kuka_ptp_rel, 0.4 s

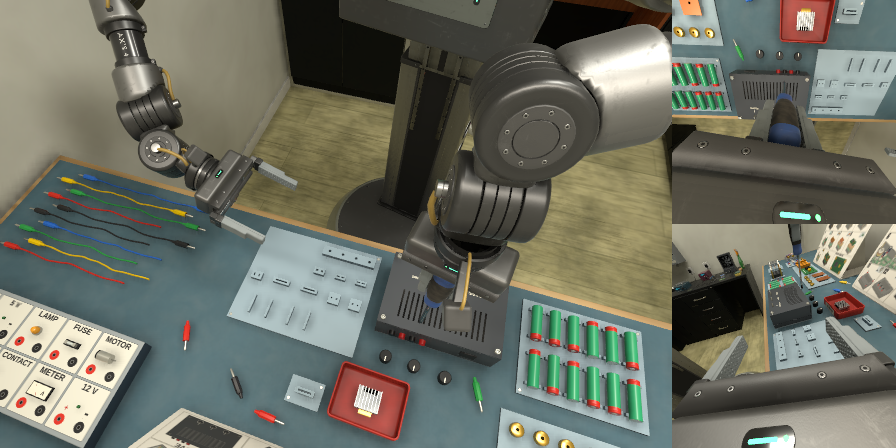R joints 80 39 -121 91 10 40 -114, 513 -85 168, -11 96 -25, 99 12 0, 110. L joints 113 25 -117 99 -70 17 -18, 544 213 239, 0 0 -100, 1 -100 0, 29. Torso joints 781. Base. Camera 777 200 719, -45 -28 -85, -50 86 -2

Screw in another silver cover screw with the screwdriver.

R: PTP_REL {A1 0.07, A2 0.03, A3 0.01, A4 0.08, A5 -0.03, A6 -0.04, A7 0.03}
L: PTP_REL {A1 -0.47, A2 2.14, A3 1.05, A4 0.81, A5 -1.46, A6 -0.87, A7 14.26}
L: GRIP(0.1)
